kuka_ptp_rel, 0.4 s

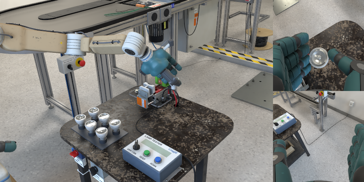R joints 36 3 115 36 -90 79, 621 -12 1045, 60 63 -50, 69 -72 -8, 156, tips 0 -96 181, 43 93 184, 14 93 184, -14 93 184, -43 93 184. L joints 20 68 78 27 -82 140, 523 799 950, 23 65 -72, 86 -48 -16, 42, tips 0 36 180, 43 -32 183, 14 -32 183, -14 -32 183, -43 -32 183. Torso joints 460. Camera 1232 -103 1527, -63 60 -49, 71 70 -6

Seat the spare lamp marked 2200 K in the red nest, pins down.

R: PTP_REL {A1 0.01, A2 0.05, A3 -0.08, A4 0.06, A5 0.06, A6 -0.01}
L: PTP_REL {A1 -9.06, A2 5.42, A3 3.43, A4 3.00, A5 -6.27, A6 16.35}
L: GRIP(27.3)
